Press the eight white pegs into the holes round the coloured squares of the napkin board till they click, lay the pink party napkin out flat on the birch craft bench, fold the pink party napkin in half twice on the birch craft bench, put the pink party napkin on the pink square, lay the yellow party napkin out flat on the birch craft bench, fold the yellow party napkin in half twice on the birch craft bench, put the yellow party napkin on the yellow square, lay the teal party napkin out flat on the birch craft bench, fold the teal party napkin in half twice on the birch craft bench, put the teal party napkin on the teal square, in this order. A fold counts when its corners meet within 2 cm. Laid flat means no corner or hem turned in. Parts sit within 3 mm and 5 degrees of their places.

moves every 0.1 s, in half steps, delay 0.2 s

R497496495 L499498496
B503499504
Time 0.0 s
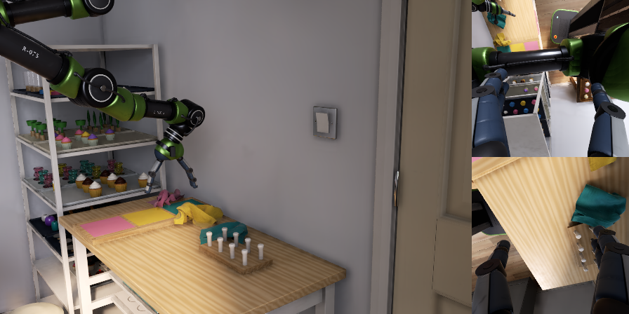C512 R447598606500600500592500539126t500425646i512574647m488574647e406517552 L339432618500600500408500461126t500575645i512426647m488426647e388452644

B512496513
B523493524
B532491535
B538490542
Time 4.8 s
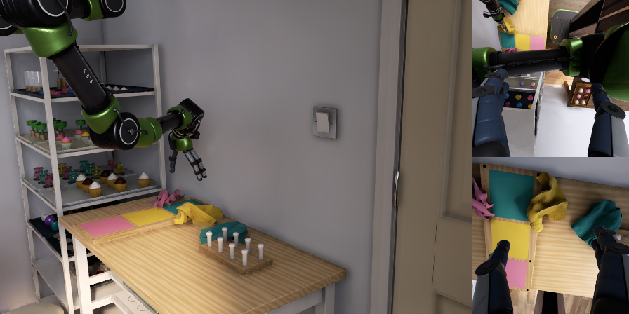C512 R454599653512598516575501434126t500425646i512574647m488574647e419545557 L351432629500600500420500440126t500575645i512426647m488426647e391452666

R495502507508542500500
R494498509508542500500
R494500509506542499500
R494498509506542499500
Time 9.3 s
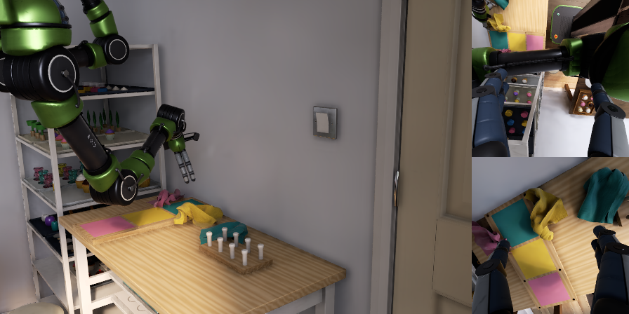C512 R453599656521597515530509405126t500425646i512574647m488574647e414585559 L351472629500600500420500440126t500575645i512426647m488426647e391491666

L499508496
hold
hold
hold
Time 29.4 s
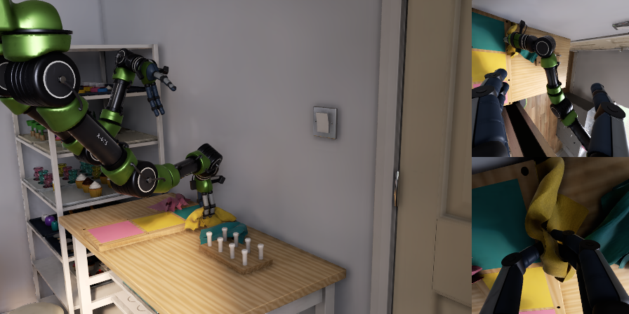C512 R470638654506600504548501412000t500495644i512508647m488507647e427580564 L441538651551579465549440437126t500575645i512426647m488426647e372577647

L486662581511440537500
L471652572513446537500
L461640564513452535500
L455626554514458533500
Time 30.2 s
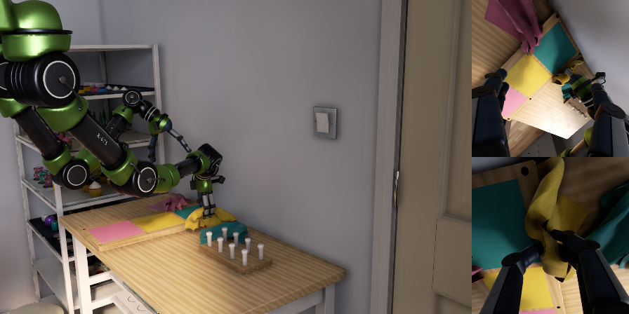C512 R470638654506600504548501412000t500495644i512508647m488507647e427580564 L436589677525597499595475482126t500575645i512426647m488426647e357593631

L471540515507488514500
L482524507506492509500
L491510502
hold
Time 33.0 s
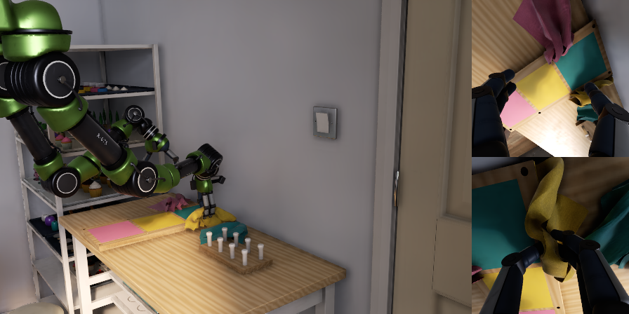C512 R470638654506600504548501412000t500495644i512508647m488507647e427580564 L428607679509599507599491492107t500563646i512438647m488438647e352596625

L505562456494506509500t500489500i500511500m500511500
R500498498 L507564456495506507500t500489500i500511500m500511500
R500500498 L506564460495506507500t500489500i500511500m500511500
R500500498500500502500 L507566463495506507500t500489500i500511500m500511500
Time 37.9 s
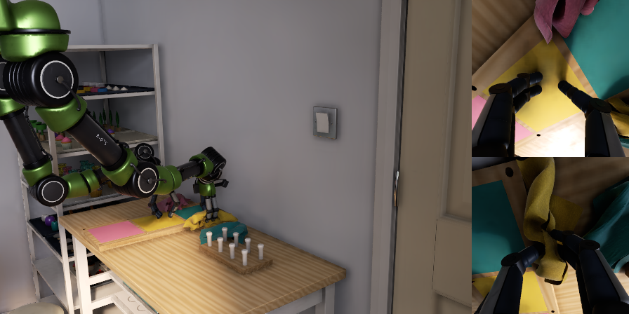C512 R473641651505600504548501412000t500495644i512508647m488506647e429580562 L431641665501600500599499486024t500521645i512479647m488479646e346600615

Lt500505502
hold
R507496497
R509498496 Lt500506502
R511500494 Lm500499501
R514500493
R514498493
R514498493
R516498493 Lt500506501
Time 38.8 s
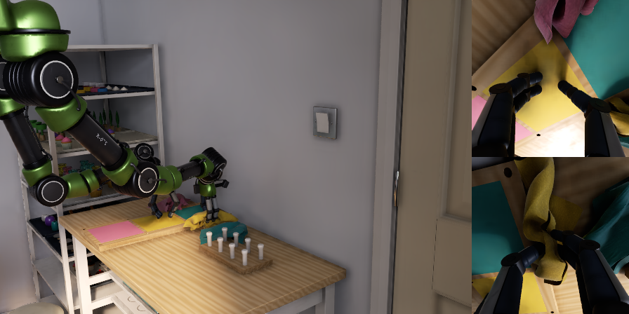C512 R473641650505600504548501412000t500495644i512508647m488506647e429580562 L431641665501600500599499486024t500521646i512480647m488480647e346600615

R516500491
R518498491 Lt500507501
R518498489 Li500498501
R520498490
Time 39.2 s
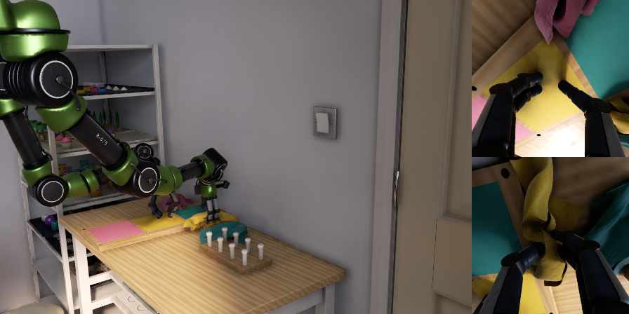C512 R474642650505600504548501412000t500495644i512508647m488505647e430580562 L431641665501600500599499486024t500521645i512480647m488480646e346600615

R520498490 Li500497501m500497502
R520498490
R521498488 Lt500505502
R523498488
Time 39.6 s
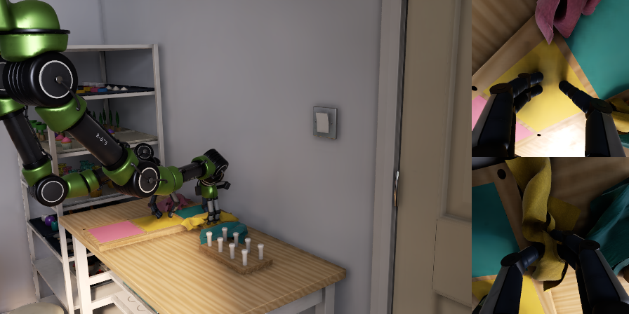C512 R474642649505600504548501412000t500494644i512508647m488505647e430580562 L431641665501600500599499486024t500522645i512481646m488481646e346600615

R523498488 Li500496502m500496502
R520498490 Li500496501
R521500488 Lt500503501
R521500488 Lt500502501m500495501
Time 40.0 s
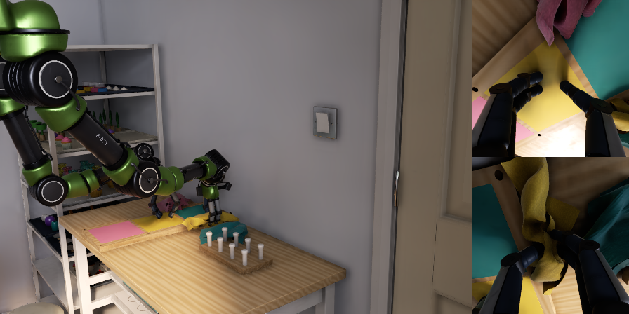C512 R476643649505600504548501412000t500494644i512508647m488504647e430580562 L431641665501600500599499486026t500524646i512480647m488481647e346600615

R521500488
R521500488502500498500 Lt500501501
R523500486 Lt500500501
R523500486 Lm500495501
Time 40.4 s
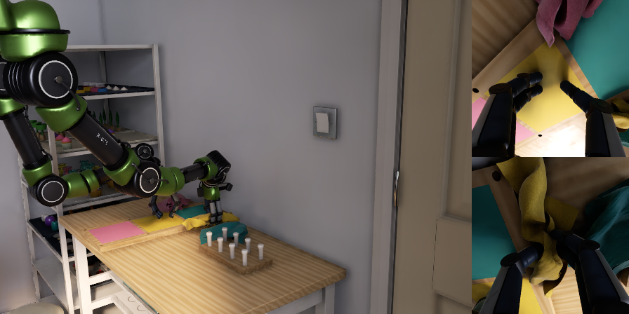C512 R476643648505600504548501412000t500494645i512508646m488504647e431580562 L431641665501600500599499486027t500524646i512479647m488481647e346600615

R502494498500500500500
R500492502 Lt500499500m500495501
Lt500498500i500498501
hold
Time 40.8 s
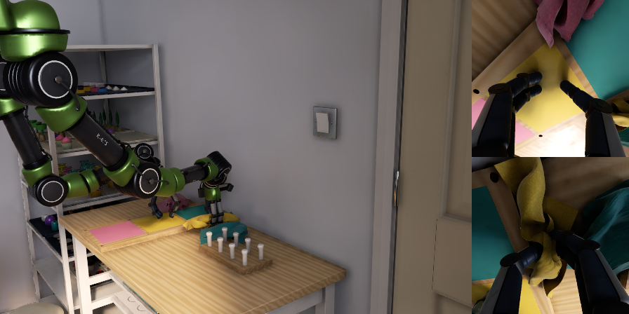C512 R477644648505600505548501412000t500493645i512508646m488504646e431580561 L431641665502600500599498486028t500524646i512479647m488479647e346600615

Li500499501m500497501
Lt500498500i500500501
Lm500498501
hold
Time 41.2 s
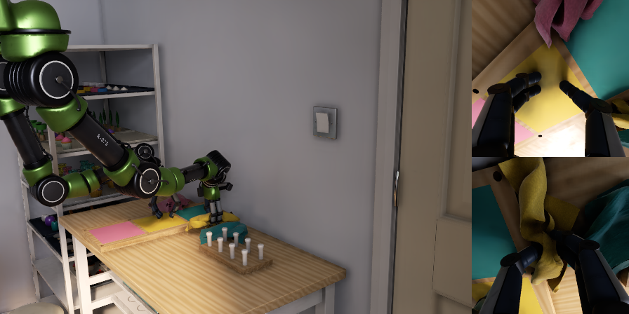C512 R476643648505600504548501412000t500493645i512507646m488504646e430580561 L431641665501600500599499486028t500523646i512478647m488478647e347600615

Lt500497500i500501501
Lm500498501
hold
Lm500499501
Lt500496499i500501501
hold
Li500501500
Lt500497499
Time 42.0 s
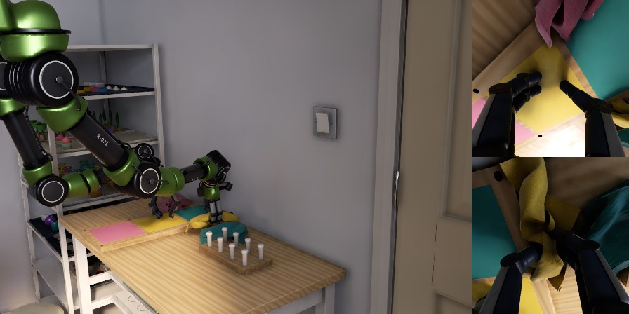C512 R476643648505600504548501412000t500493645i512507646m488504646e430580561 L431641665501600500599499486027t500523646i512479647m488479647e346600615

hold
Lt500499500i500500501
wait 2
Lt500501500
Lt500501501m500496502
Li500499501
Lt500502501
hold
Lt500503501
hold
Lt500504501m500495502
Li500498501
hold
Lt500505501
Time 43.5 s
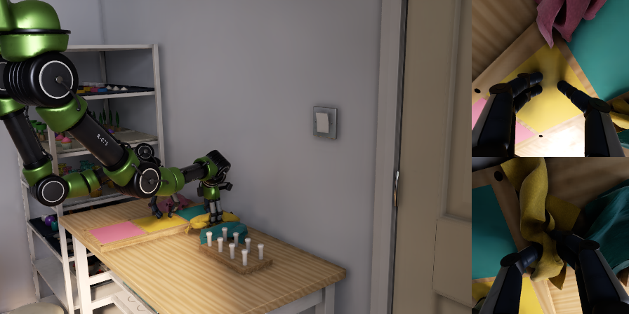C512 R476643648505600504548501412000t500494645i512507646m488504646e430580561 L431641665500600500599500486023t500520645i512480646m488480646e347600615

hold
Li500498502
Lt500505502m500494502
hold
Li500497502
hold
Lt500505501i500497501
hold
Lt500506501m500494502
hold
R507496497
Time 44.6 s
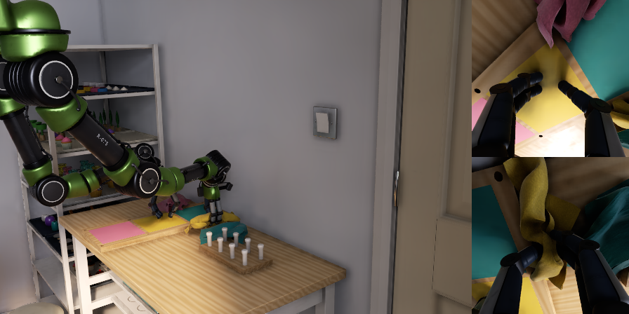C512 R476643648505600504548501412000t500494645i512507646m488504646e431580561 L431641665500600500599500486025t500522645i512480647m488480647e346600615

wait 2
Li500496502
Lm500493502
Lt500504502
hold
Lt500503502
Li500496501
hold
Lt500504501
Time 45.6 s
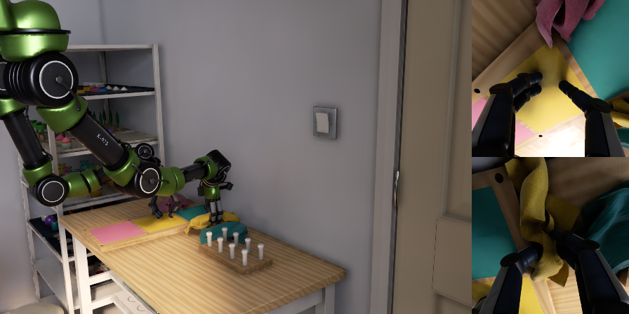C512 R477643648505600504548501412000t500494645i512507646m488504646e431580561 L431641665501600500599499486026t500522646i512479647m488479647e346600615

Lt500504501m500495501
R500496498 L494512499i500497501
R496490501 L495504497500502502500
R487486504 L496494491
R482482507 L500488478m500497501
R476484506 L505486464500502502500t500502500
R476486506 L509488453t500499499i500502499m500504499
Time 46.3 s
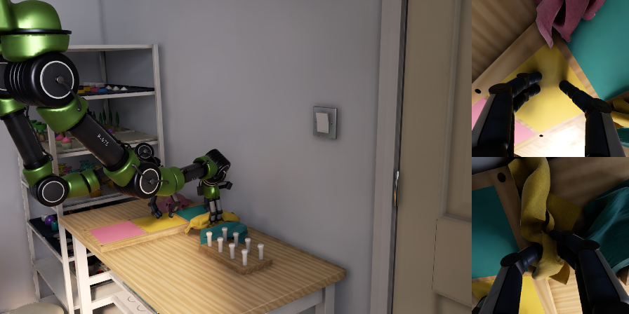C512 R476642649505600504548501412000t500494644i512507646m488504646e430580561 L431641665500600500599500485029t500523646i512478647m488476647e346600615

R476490506 L512494447t500497499
R480494506 L512498447t500497499i500503499m500504499
R480496506500500500500 L512500447
R480496506 L512502449
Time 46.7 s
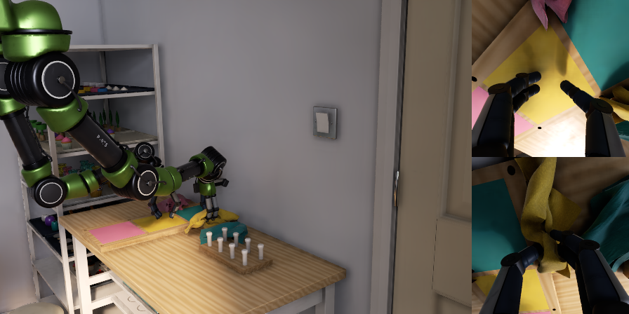C512 R473640650505600504548501412000t500495644i512507646m488505646e428581561 L432640658499600500599501484029t500524646i512478647m488477647e346601613

R478494506 L509508455m500501500
R478494506 L506514469
R481494504 L501516484
R485496503
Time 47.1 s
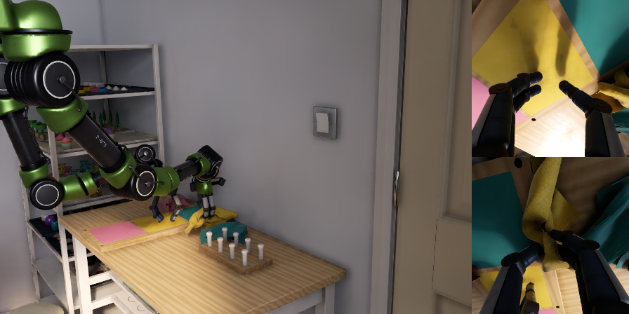C512 R470639652506600504548501412000t500495644i512507646m488505646e427582562 L435640650499600500599501484026t500522645i512479647m488479647e344601610

L499506496
hold
hold
hold
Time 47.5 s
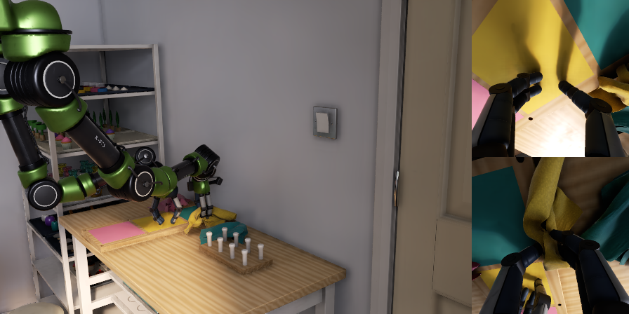C512 R468639652506600504548501412000t500495644i512508646m488505646e426582562 L435641649500600500599500485025t500521645i512479647m488479647e344602609

Lt500501501
hold
Lm500501500
L496508497
L496514499t500502501
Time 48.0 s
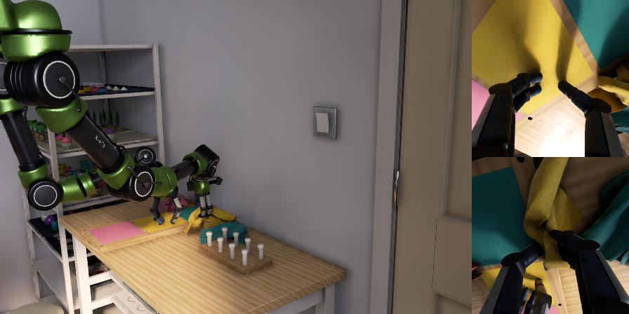C512 R467639652506600504548501412000t500495644i512508646m488505646e425582562 L435641648500600500599500485024t500520645i512479647m488479647e344602609

L496520499
L496524499t500503501
L496526499
hold
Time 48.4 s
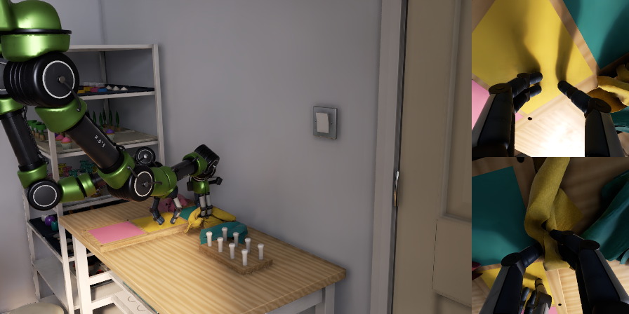C512 R467639652506600504548501412000t500495644i512508646m488505646e426582562 L435641648500600500599500485024t500520645i512479646m488479646e344602609

L496528499
Lt500504502
Lm500502501
hold
Lt500505502i500501501
hold
Lm500503501
Lt500506502
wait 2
Lt500506502
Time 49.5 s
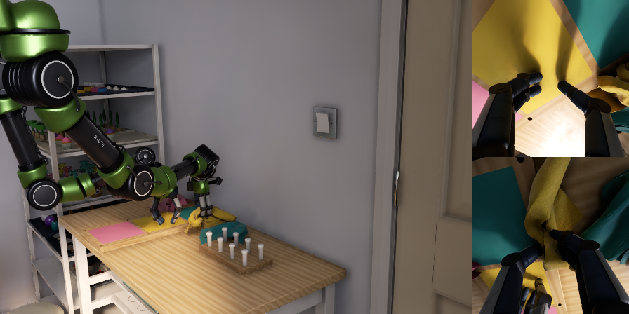C512 R467639652506600504548501412000t500495644i512508646m488505646e426582562 L435642648500600500599500484024t500521645i512480646m488479646e344601609

Li500500501
hold
Lt500507502
hold
Lt500507503
Li500500502
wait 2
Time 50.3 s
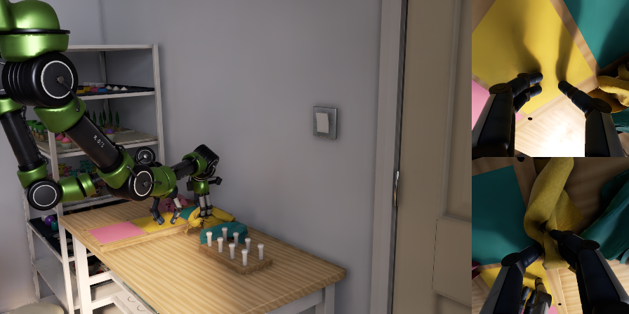C512 R467639652506600504548501412000t500495644i512508646m488505646e426582562 L435642648500600500599500484024t500521645i512480646m488480646e344601610

Lt500508502
Li500499501
hold
Lt500508502
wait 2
R500496502
R498494502 Lt500509502i500498501
R498492502500500500500
R498490502
R498490500
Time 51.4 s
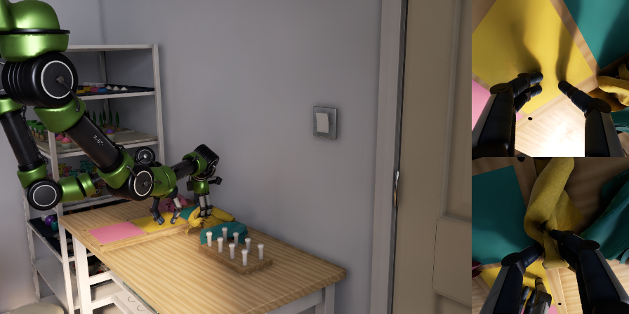C512 R467638652506600504548501412000t500495644i512508646m488505646e426582562 L435641648500600500599500484024t500521645i512480647m488480647e344601610

R500490500 Lm500501500
R500488502 Li500497501
R500486502
R499484504
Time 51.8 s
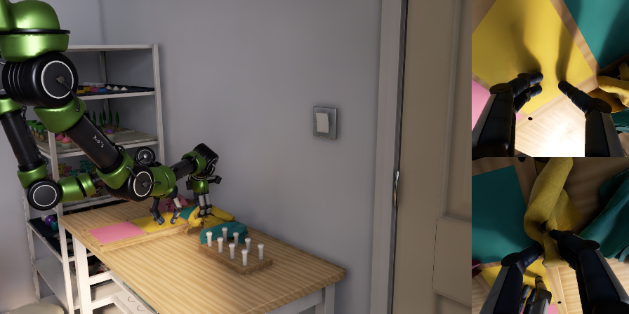C512 R467638652506600504548501412000t500495644i512508646m488505647e425582562 L435641648500600500599500484024t500521645i512480647m488480647e344601610

R497484504 Lt500510503
R497484504
R497482504
R498480502 Lm500502501
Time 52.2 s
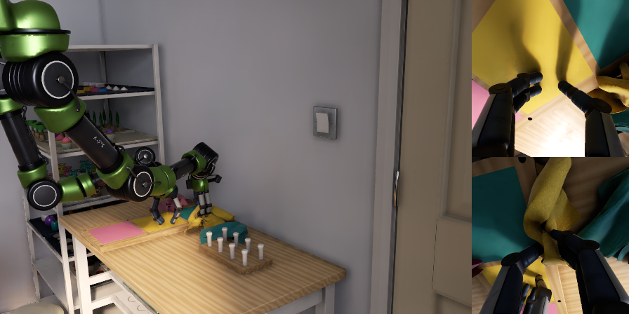C512 R467637652506600504548501412000t500495644i512508646m488505647e425582562 L435642648500600500599500484024t500521645i512480646m488479646e344602609

R498480502
R498480502 Lt500511503
Li500497502
R499480504
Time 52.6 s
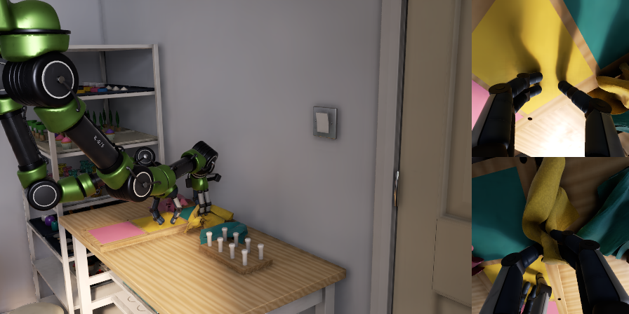C512 R467636652506600504548500412000t500495644i512508646m488506647e425583562 L435642648500600500599500484024t500521645i512480646m488479646e344602609

R499478504
R499476504 Lm500501501
R499476504 Lt500511503
R499474504
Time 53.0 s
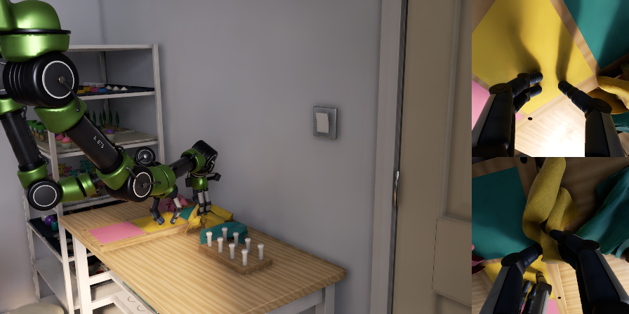C512 R466635652506600504548500412000t500494645i512508646m488506647e425583561 L435641648500600500599500484024t500521645i512480646m488480646e344602609

R499472504 Lt500512503
R497472504
R499472504 L498526500t500512504i500496502
R499472504
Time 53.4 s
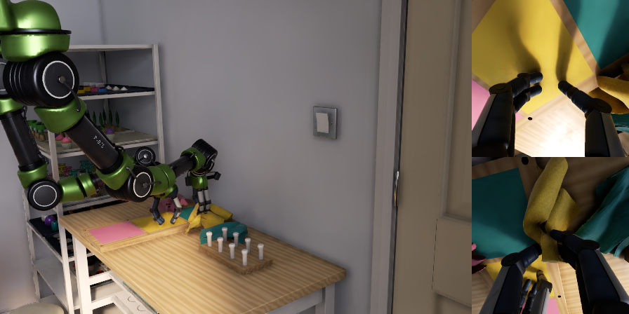C512 R466634652506600504548500412000t500494645i512507646m488506647e425583561 L435641648500600500599500484024t500521645i512480646m488480646e344602609

R499472504
R499476504 Lt500513503
R499474504 L496528499
R499472504
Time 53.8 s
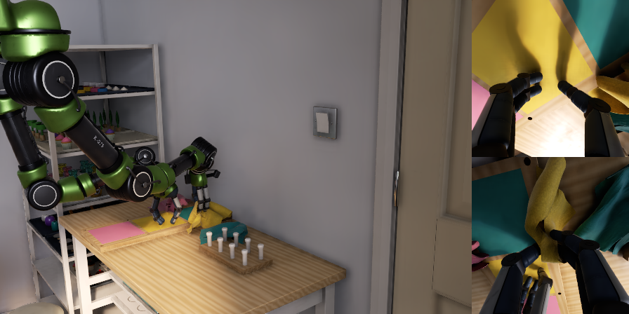C512 R466632652506600504548500412000t500494645i512507646m488506647e425582562 L435641648500600500599500484024t500520646i512480647m488479647e344602609

R498472502
R498470502 Lt500514503
R498468502 L496526499
R500466502t500532478
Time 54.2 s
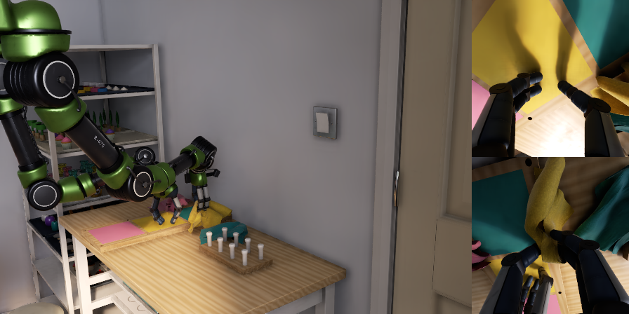C512 R466632652506600504548500412000t500494645i512507646m488506647e425582562 L435641648500600500599500484024t500520646i512480647m488479647e344602609

R500464502 Lt500514503
R500468500
R498468500 Lt500515502
R498470500
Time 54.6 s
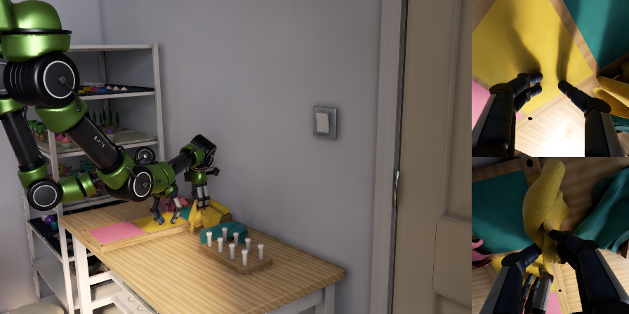C512 R465630652506600504548500412000t500494645i512507646m488505647e425583562 L435641649500600500599499484024t500521646i512480647m488480647e344602609

R498470500500500502500 Li500495501
R500470500
R500470502 Lt500511503
R500472500 Lt500510502i500496501
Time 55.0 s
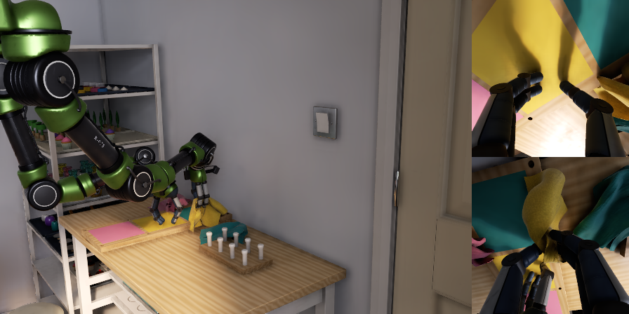C512 R465628652506600504548501412000t500494645i512507646m488506647e425582562 L435641648500600500599500485026t500524645i512480647m488480647e344602609

Lt500498500i500502500m500503500
Lt500491497i500507498m500506498
L498526498t500486495i500510497m500510497
L496528497t500485495i500511497m500511497
